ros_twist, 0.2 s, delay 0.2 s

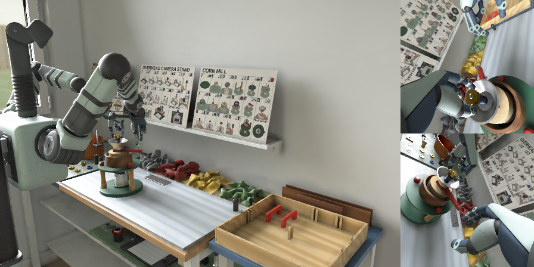R 432 -98 283, 0 0 -100, 74 67 0, 39, tips 13 13 105, 20 65 106, 5 65 105, -8 34 55. L 448 78 270, 0 0 -100, -82 57 0, 14, tips 0 -21 105, 24 -58 106, 6 -37 58, -8 -35 52. Base. Camera -376 -1211 657, 70 66 -25, 68 -73 -1

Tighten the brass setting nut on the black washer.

right_twist: {linear: {x: 0.000, y: 0.000, z: 0.000}, angular: {x: 0.00, y: 0.00, z: 0.00}}
right_gripper: {position: 0.039}
right_thumb: {thumb_x: 0.000, thumb_y: 0.000, thumb_z: 0.000}
right_index: {index_x: 0.000, index_y: 0.000, index_z: 0.000}
right_middle: {middle_x: 0.000, middle_y: 0.000, middle_z: 0.000}
right_ring: {ring_x: 0.000, ring_y: 0.000, ring_z: 0.000}
left_twist: {linear: {x: 0.000, y: 0.000, z: 0.000}, angular: {x: 0.00, y: 0.00, z: 0.00}}
left_gripper: {position: 0.005}
left_thumb: {thumb_x: -0.002, thumb_y: -0.053, thumb_z: -0.007}
left_index: {index_x: 0.005, index_y: 0.057, index_z: -0.007}
left_middle: {middle_x: 0.000, middle_y: 0.000, middle_z: 0.000}
left_ring: {ring_x: 0.000, ring_y: 0.000, ring_z: 0.000}
cmd_vel: {linear: {x: 0.000, y: 0.000}, angular: {z: 0.00}}
